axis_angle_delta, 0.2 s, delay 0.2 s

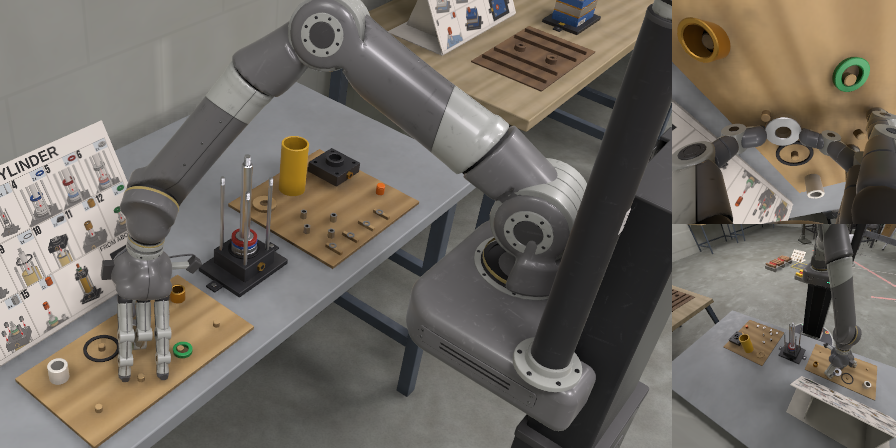R 599 306 13, 7 16 -98, -87 50 2, 39, tips 0 -33 158, 30 111 168, 0 29 161, -30 100 174. Base. Camera -253 967 1101, 44 -65 -62, -78 -62 10

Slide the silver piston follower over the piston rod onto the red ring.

position: 0.1 -0.1 1.3; rotation: -0.34 -0.94 0.05 0.2; gripper: 2.4; thumb: 0.0 0.6 -0.2; index: 0.0 -0.9 0.6; middle: 0.0 -0.9 -0.3; ring: 0.0 -0.6 0.2
